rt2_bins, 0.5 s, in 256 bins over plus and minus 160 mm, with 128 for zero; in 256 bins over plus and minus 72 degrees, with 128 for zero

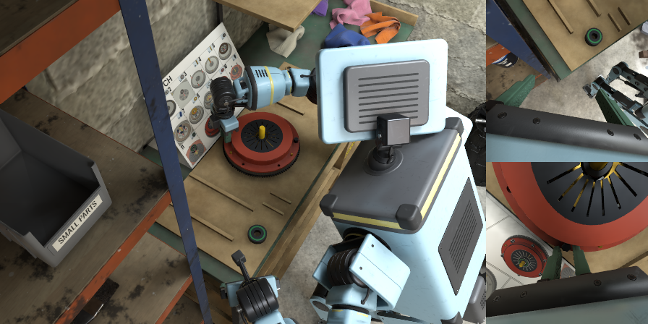R 639 -11 72, 0 0 -100, -87 49 0, 21. L 289 398 154, 33 -35 -88, -72 -70 0, 110. Base. Camera 89 724 1237, 31 -48 -82, -84 -55 0

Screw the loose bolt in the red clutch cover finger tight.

0 128 128 128 128 128 128 255 128 128 128 128 128 128 0 128 128 128
